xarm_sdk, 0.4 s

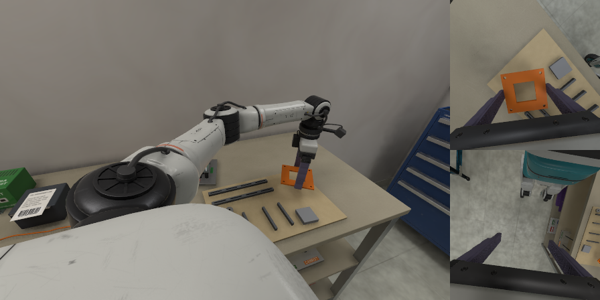R 372 -104 1205, 0 0 -100, 0 100 0, 128. L 542 500 934, 1 0 -100, -60 -80 -1, 111. Base. Head 70 33. Camera 101 84 1393, 29 79 -54, 94 -34 0
right.set_servo_cartesian([371.5, -104.1, 1205.4, 179.9, 0.0, 179.9])
right.set_gripper_position(850)
left.set_servo_cartesian([541.7, 499.5, 933.8, -179.6, -0.2, -36.9])
left.set_gripper_position(739)
base.move(0.0, 0.0, 0.0)
head.move(69.9, 32.9)

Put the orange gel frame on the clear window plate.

right.set_servo_cartesian([371.2, -103.9, 1205.5, 179.9, 0.1, 179.9])
left.set_servo_cartesian([476.5, 544.5, 973.3, -180.2, 0.0, -33.6])
left.set_gripper_position(672)
base.move(-0.1, 0.0, 0.0)
